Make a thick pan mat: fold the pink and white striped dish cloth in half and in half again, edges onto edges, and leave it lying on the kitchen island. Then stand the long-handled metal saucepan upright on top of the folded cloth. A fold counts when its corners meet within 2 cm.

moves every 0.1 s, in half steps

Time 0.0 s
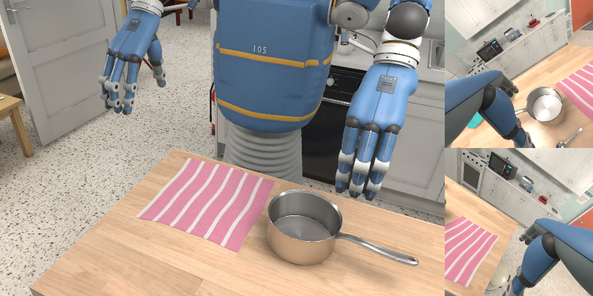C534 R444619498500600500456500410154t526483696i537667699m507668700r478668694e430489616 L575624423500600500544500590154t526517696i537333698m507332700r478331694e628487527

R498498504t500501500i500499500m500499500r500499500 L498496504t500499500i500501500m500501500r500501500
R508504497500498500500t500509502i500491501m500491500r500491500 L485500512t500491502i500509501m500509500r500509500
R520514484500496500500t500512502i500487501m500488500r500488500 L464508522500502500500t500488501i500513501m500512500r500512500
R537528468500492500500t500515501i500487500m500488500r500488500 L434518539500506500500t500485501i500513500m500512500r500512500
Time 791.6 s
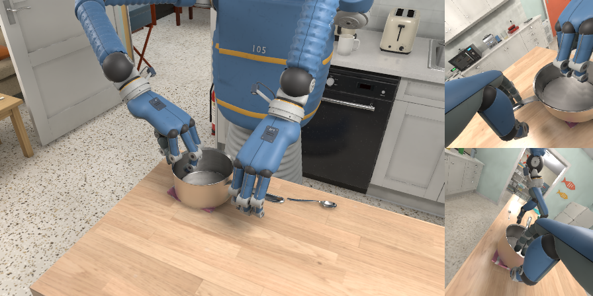C534 R470663476511599492582486444050t526537698i542612700m511613699r482565606e392568590 L521665441499600500556500583068t527472698i537378700m507378699r478377694e578505512

hold
R502470502 L502470502
R500442504 L502440500
R499404506 L506400499
R492382515500502502500e498452516 L518376502500502500500
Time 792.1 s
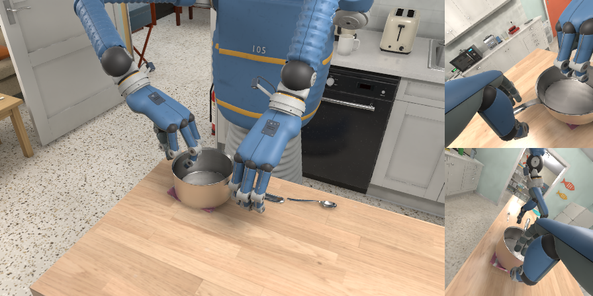C534 R470656476511599491582486444050t526537698i542612700m511613699r482565606e391564592 L521659441499600500556501583068t527472698i537378700m507378699r478377694e580501516

R476386537498514500500 L549378511494508503500
R454400561498526496500 L584392517491516507500
R435422585495538494500 L615412526487520511500
R426434598493542493500 L628424529488522515500
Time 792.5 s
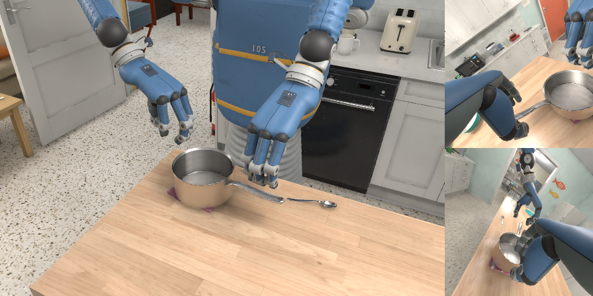C534 R464640484511599488575484435050t526537698i542612700m511613699r482565606e387553605 L531641442497600495561506579068t527472698i537378700m507378699r478377694e599490522

R422440601493542493500 L632432530488524515500
R422442601495542492500e471450650 L632436530489524513500
R422444599497542494500e479464645 L630438531489524513500
R424446598497540494500e481484645 L628438529491522511500e738550542
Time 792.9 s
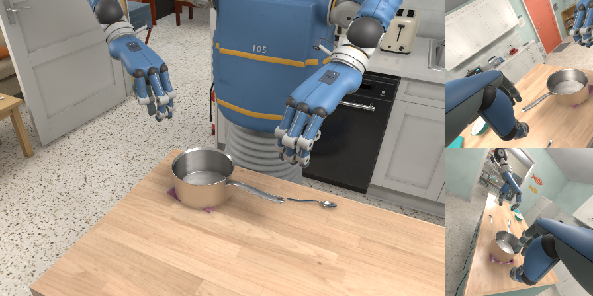C534 R451631499512597480556477420050t526537698i542612700m511613699r482565606e381543632 L550630446487598487570518569068t527472698i537378700m507378699r478377694e639489526

R435454587500534496500e491486624 L611446527491518511500e708558545
R447464570500528498500 L591458521495514507500
R464478544502518500500 L558474514496510504500
R480490522
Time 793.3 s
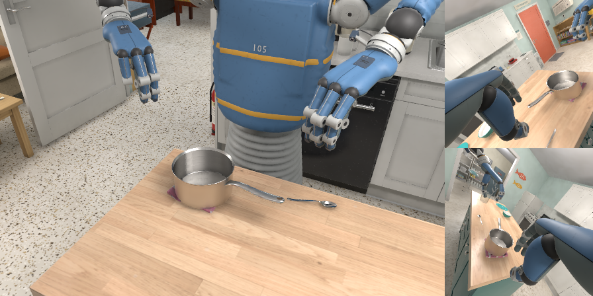C534 R443624510511596475541472413050t526537698i542612700m511613699r482565606e379542652 L564622450480596483574526562068t527472698i537378700m507378699r478377694e670498534

R491498507 L512496501502502498500
hold
hold
hold
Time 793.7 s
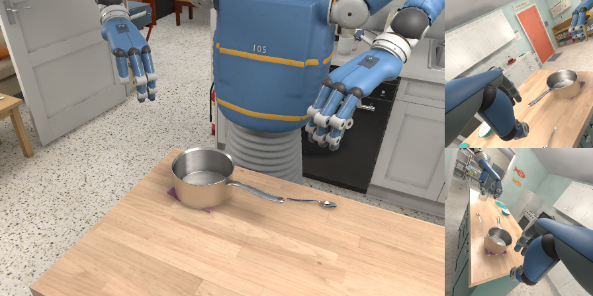C534 R441624511510597476539474412050t526537698i542612700m511613699r482565606e380541653 L567622449480597484575526561068t527472698i537378700m507378699r478377694e672499534

L503496506
hold
R500496504 L503498506
hold
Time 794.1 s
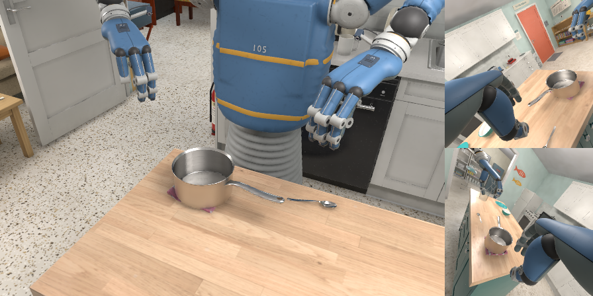C534 R441624512510597476540474412050t526537698i542612700m511613699r482565606e380541653 L567622450480597484575525561068t527472698i537378700m507378699r478377694e672499535

R500496504
R501496506
hold
R500498504
hold
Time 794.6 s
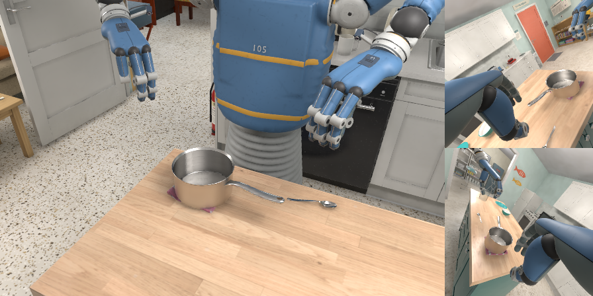C534 R441624512510597476540474412050t526537698i542612700m511613699r482565606e380541653 L567622450480597484575525561068t527472698i537378700m507378699r478377694e672499535

hold
hold
hold
hold
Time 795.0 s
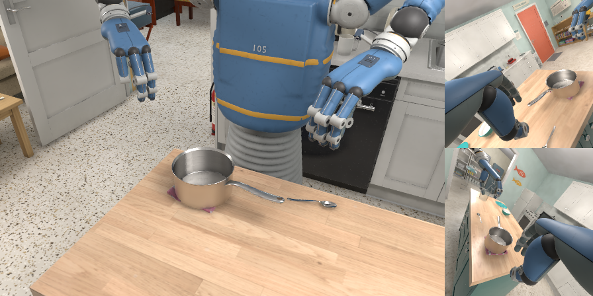C534 R441624512510597477540474412050t526537698i542612700m511613699r482565606e380541653 L567622450480597484575525561068t527472698i537378700m507378699r478377694e672499535

hold
hold
hold
hold
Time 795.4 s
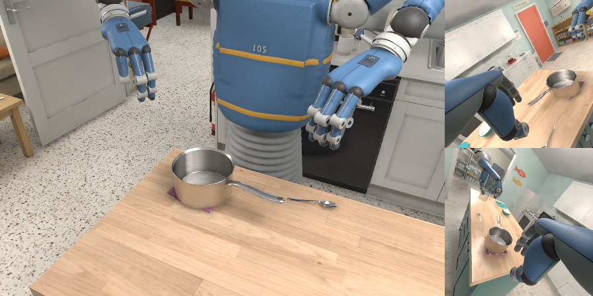C534 R441624512510597477540474412050t526537698i542612700m511613699r482565606e380541653 L567622450480597484575525561068t527472698i537378700m507378699r478377694e672499535

done
